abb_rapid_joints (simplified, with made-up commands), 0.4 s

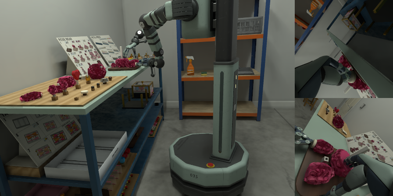R joints 100 7 9 46 -40 -34 -48, 641 -83 864, 5 10 -99, 33 94 11, 81, tips 13 -10 103, 18 89 104, 3 90 105, -11 90 102. L joints 88 -17 26 93 30 94 -87, 523 -15 817, 95 32 -1, -32 95 0, 0, tips 13 -37 103, 20 -41 105, 5 -40 104, -8 -34 54. Torso joints 706. Base. Camera -397 1315 1026, 52 -80 -28, -85 -53 -7
T_ROB_R: MoveAbsJ [99.5,6.6,8.8,45.6,-39.7,-34.5,-48.3], v10, fine, tool0;
T_ROB_R: g_MoveTo 80.6;
T_ROB_R: Set_thumb [12.6,-10.4,103.3];
T_ROB_R: Set_index [17.8,89.0,104.3];
T_ROB_R: Set_middle [3.4,89.7,105.3];
T_ROB_R: Set_ring [-10.5,89.9,102.2];
T_ROB_L: MoveAbsJ [88.0,-16.7,26.5,92.9,29.8,94.2,-87.2], v10, fine, tool0;
T_ROB_L: g_MoveTo 0.0;
T_ROB_L: Set_thumb [13.0,-37.3,103.5];
T_ROB_L: Set_index [20.1,-40.9,105.2];
T_ROB_L: Set_middle [5.4,-40.2,104.3];
T_ROB_L: Set_ring [-8.5,-33.9,53.7];
Set_torso [705.9];
Set_base [0.0,0.0,0.0];

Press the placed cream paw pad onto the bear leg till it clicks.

T_ROB_R: MoveAbsJ [98.6,5.8,8.4,44.6,-38.4,-35.7,-47.9], v20, fine, tool0;
T_ROB_R: Set_thumb [12.5,-10.2,103.3];
T_ROB_R: Set_middle [3.3,85.7,107.3];
T_ROB_R: Set_ring [-10.6,89.9,102.2];
T_ROB_L: MoveAbsJ [88.6,-17.3,24.7,91.8,29.1,92.6,-85.8], v20, fine, tool0;
T_ROB_L: Set_thumb [16.3,-61.3,90.4];
T_ROB_L: Set_index [15.9,-28.0,98.6];
T_ROB_L: Set_middle [3.3,-29.0,96.9];
T_ROB_L: Set_ring [-8.5,-33.9,51.0];
Set_base [0.0,-0.1,0.0];
